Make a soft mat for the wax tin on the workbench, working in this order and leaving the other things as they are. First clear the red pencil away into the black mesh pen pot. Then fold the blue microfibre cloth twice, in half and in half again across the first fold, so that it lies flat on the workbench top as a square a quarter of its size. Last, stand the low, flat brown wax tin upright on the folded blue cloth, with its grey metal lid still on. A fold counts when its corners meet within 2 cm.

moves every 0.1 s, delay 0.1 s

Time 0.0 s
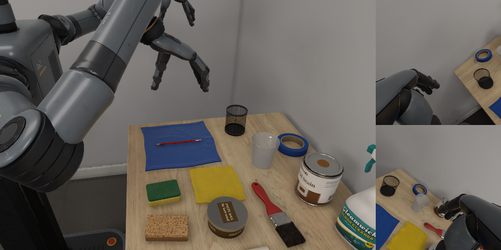C533 R495574411499600500599501517096t517487622i529606624m506607625r482607621e450559326 L490561517501600500401501484096t517513622i529394623m506393625r482393621e407567558

hold
Lm500502500
Lm500519499r501511502
Lm500544486r504542495
Li500501500m500555464r505563468
Lm500541457r504551450
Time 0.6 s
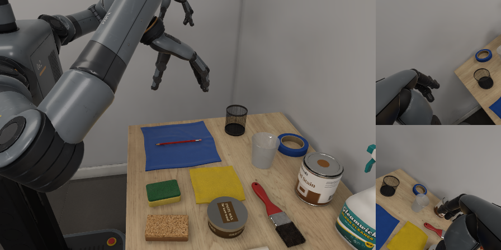C533 R495574411499600500599501517096t517487622i529606624m506607625r482607621e450559326 L490561517501600500401501484085t517513622i529394624m506427617r485423620e407567558

Lr501524457
hold
L500500500m500502494r500501493
Li500501501m500500495r500499495
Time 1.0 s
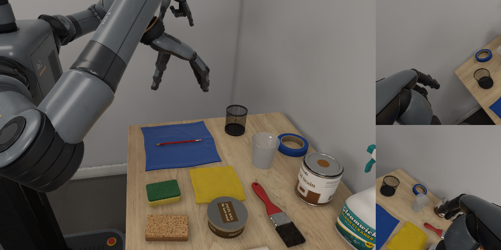C533 R495574411499600500599501517096t517487622i529606624m506607625r482607621e450559326 L490561517501600500401501484071t517513622i529395624m506456579r487461572e407567558

L501505497500502500500t500494502i499511502r500499496
L502512491500506500500t500489502i498516500
L503521485500511500500t500488501
L505530479500515500500t500489499i499510492
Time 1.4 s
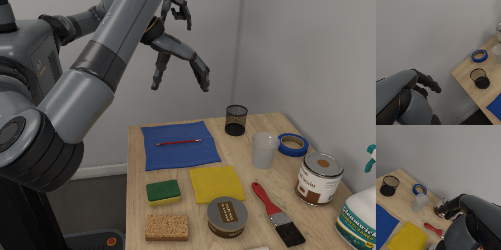C533 R495574411499600500599501517096t517487622i529606624m506607625r482607621e450559326 L491565515501600500401501490056t517505624i528409625m506456575r487460567e407569558

L506535476500517500500t500491494i499511486
L507536475500518500500t500488487i499511486
L507536474499518500500t500488486i499510492
L506536474499519500500t500489489i499510497
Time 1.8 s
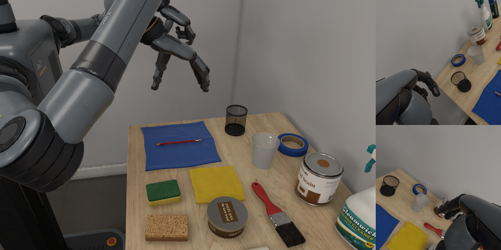C533 R495574411499600500599501517096t517487622i529606624m506607625r482607621e450559326 L493580504501600500401500516033t517490615i527423610m506456575r487460567e407577557

L506536474500519500500t500490495i499511500
L506536475500518500500t500490499i499505500
L506537475499518500500t500493500i500500499
L506537474499518500500t501496499i500504498m500500499r500500498
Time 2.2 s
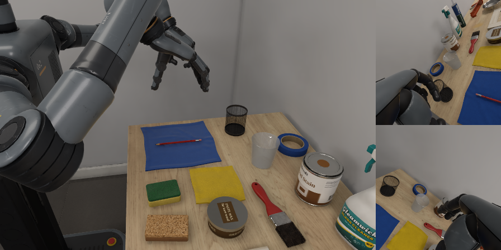C533 R495574411499600500599501517096t517487622i529606624m506607625r482607621e450559326 L496596493500600500410500543016t517477608i526433609m506456575r487460567e409585554

L507536474500518500500t500503499i500503500m500501500r500500499
L507535475500518500500t500499500m500500501
L506535475499518499500t500497500i500500501m500500501r500500501
L506536475499518499500t500496500
